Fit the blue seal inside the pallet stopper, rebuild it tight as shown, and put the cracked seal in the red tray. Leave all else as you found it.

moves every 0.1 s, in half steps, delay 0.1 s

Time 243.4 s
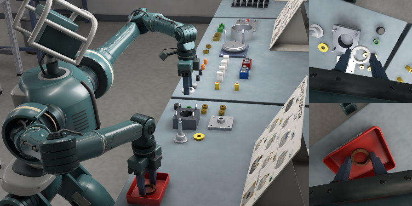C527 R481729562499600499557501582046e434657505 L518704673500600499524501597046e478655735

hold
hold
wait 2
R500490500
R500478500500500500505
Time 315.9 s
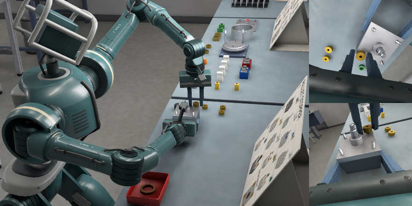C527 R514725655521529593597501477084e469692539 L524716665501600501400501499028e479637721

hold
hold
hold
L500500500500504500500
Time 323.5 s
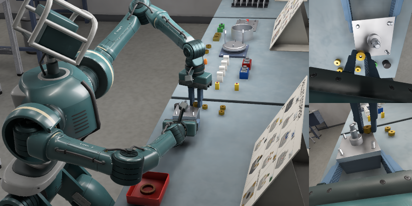C527 R514725655521529593597502477084e469692539 L524716666501600500429501570020e480642724

L498500499500614500500
L498500499499614502500
L498500499499614502500e507526513
L497498501500614500500
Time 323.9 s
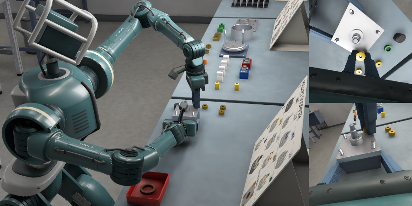C527 R514725655521529593597502478084e469692539 L524717667500600499508501600020e482647726

L499500502500616500500
L499500502500614500500
L499500502500614500500
L499500502502614501500e505518507
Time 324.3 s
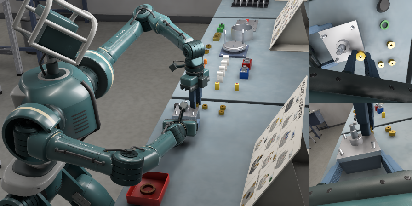C527 R514725656521529593598502478084e469692539 L524717667500600499582501557020e483650728

L501500503502612501500
L501500503500614500500
L501500503500614500500
L501500503500614500500
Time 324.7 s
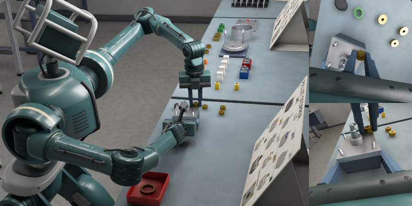C527 R514725656521529593597502478084e469692539 L525717666499600500597501475020e484653729

L503500504500616500500
L503500504500614500500
L504500502501612498500
L504500502501614498500
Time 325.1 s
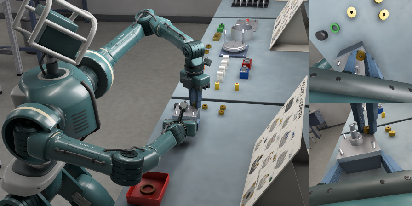C527 R514725656521529593597502477084e469692539 L525717666499600501543501410020e484655729

L504500502501614498500e497490496
L504498500501610498500
L504498500500590500500
L502498501500564500500
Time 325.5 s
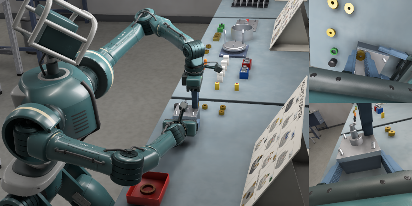C527 R514725656522529593597502477084e469692539 L525717665499600501466501406020e484655729

L502498501500534500500
L502498501500512500500
hold
hold
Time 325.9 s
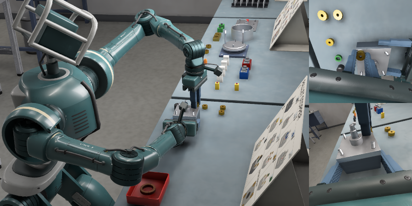C527 R514725656522529593597502477084e469692539 L524717665500600501451501413020e484655729

L500498500499498497515
L500498500501498498508
hold
L501500498
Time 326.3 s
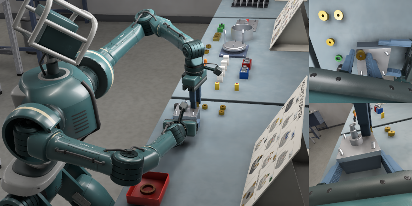C527 R514725656522529593597501477084e469692539 L525716665500600502451502413028e484655729

L500500500499496502500
L500500500500476500500
L500502500500450500500
L498500499500420500500
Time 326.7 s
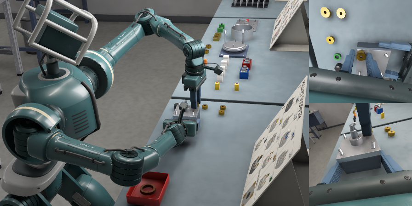C527 R514725656522529593597501477084e469692539 L525717665500600501469501405028e484654729

L500500500500398500500
L501500498500388500500e496490498
L501500498500384500500
L500498500501388498500
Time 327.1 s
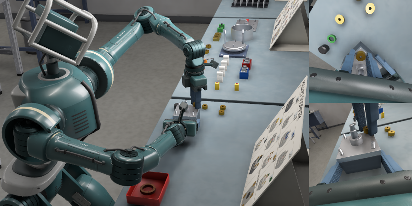C527 R514725656522529593597501477084e469692539 L525717666499600501549501413028e483651728

L500498500501388498500
L500500500500386500500
L500500500500386500500e497488496
L500500500500386500500
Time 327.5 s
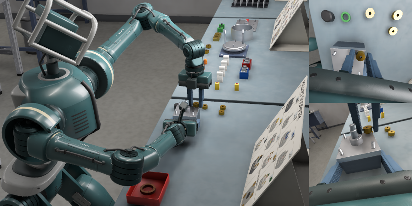C527 R514725655522529593597501477084e469692539 L525716666499600500598501481028e482647726

L498500499500386500500
L498498499500386500500
L500500500500386500500
L500500500500386500500
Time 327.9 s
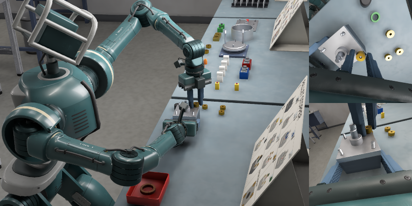C527 R514725655522529593597502477084e469692539 L524717667499600499577501563028e481643724

L500500500500386500500
L500500500500386500500
L500500500500386500500
L500500500500384500500e497494496
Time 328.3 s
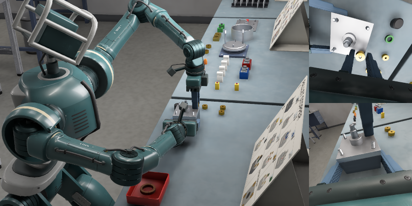C527 R514725655522529593597502477084e469692539 L524717667500600499502501600028e479637721

L501498498500386500500e501504503
L500500500500386500500e501504503
L500500500500386500500e501502503
L500500500500386500500e499500502
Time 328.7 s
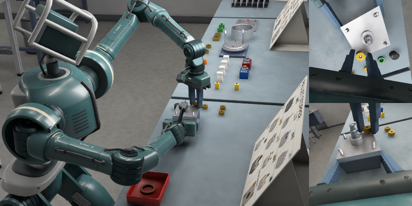C527 R514725655522529593597502477084e469692539 L523717666501600500424501565028e479638721

L500500500500392500500e500504504
L500500500501410498500
L499500502501436498500e496494498
L498498499500466500500
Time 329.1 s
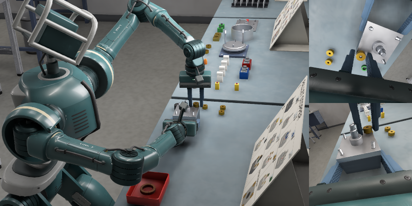C527 R514725655522529593597502477084e469692539 L524717665501600501400501503028e479637721

L500500500500488500472
L500500500500498500500
hold
L500500500
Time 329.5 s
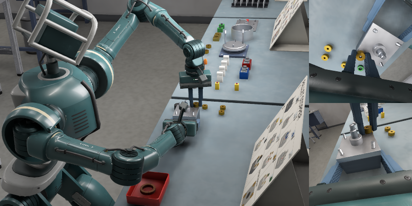C527 R514725655521529593597501477084e469692539 L524717665501600501400501498021e479637721

L500500500500506500500
L500500500500526500500
L500500500500550500500
L500500500500578500500
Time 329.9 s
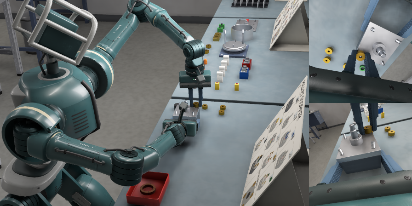C527 R514725655522529593597501477084e469692539 L524717665501600500402501518020e479639722

L500500500500602500500
L500500500500612500500
L500500500500614500500
L500500500500614500500
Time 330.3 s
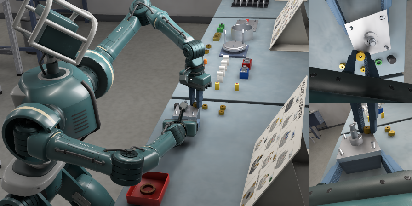C527 R514725655522529593597501477084e469692539 L524717666501600500446501584020e481643725

L497500501500614500500
L499500502500614500500e507526513
L499500502500614500500
L499500502500614500500
